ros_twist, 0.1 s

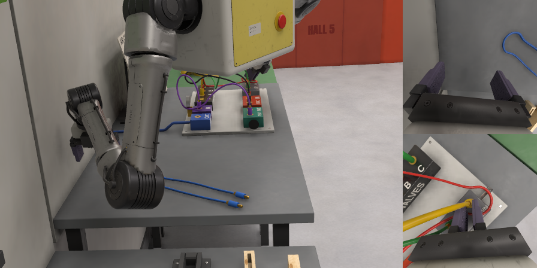R 453 -738 88, 59 -3 -81, -6 -100 0, 13. L 308 222 118, 13 -20 -97, -86 -51 -1, 94. Base. Camera -772 1081 665, 60 -72 -35, -78 -62 -6

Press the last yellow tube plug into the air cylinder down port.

right_twist: {linear: {x: 0.001, y: 0.002, z: -0.011}, angular: {x: 0.01, y: 0.23, z: 0.01}}
right_gripper: {position: 0.000}
left_twist: {linear: {x: 0.000, y: 0.000, z: 0.000}, angular: {x: 0.00, y: 0.00, z: 0.00}}
left_gripper: {position: 0.094}
cmd_vel: {linear: {x: 0.000, y: 0.000}, angular: {z: 0.00}}
